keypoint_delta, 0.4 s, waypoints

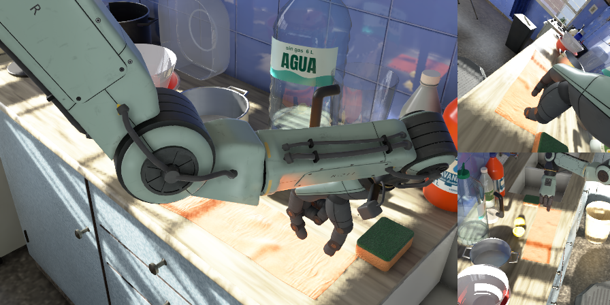R 146 582 618, 0 100 1, -74 0 67, 20, tips 20 29 149, 20 83 150, 8 52 90, -13 49 80. Camera 643, 0 55 83, 100 0 0

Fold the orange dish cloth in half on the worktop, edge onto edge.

R511507491505500495498500502t500499500i500501500m500500500r500500500
